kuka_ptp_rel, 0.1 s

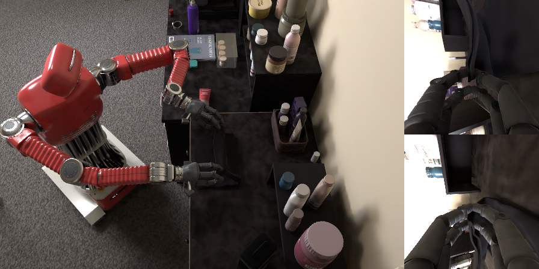R joints 111 -7 -68 38 -91 30 -17, 860 201 106, 61 75 -27, -17 -21 -96, 0, tips 18 -3 147, 18 7 148, -18 6 148, -18 -10 148. L joints 116 69 -81 123 -149 75 -107, 695 376 104, 91 25 -32, -31 -8 -95, 1, tips 19 7 147, 18 -11 148, -18 -5 147, -18 4 147. Torso joints 136. Camera 1248 -284 1300, -39 40 -83, 72 70 0

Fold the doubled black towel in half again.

R: PTP_REL {A1 -0.04, A2 0.45, A3 -0.28, A4 0.80, A5 -0.34, A6 -0.07, A7 0.73}
R: GRIP(0.3)
L: PTP_REL {A1 0.09, A2 -0.07, A3 0.05, A4 0.17, A5 0.07, A6 0.27, A7 0.03}
L: GRIP(0.0)
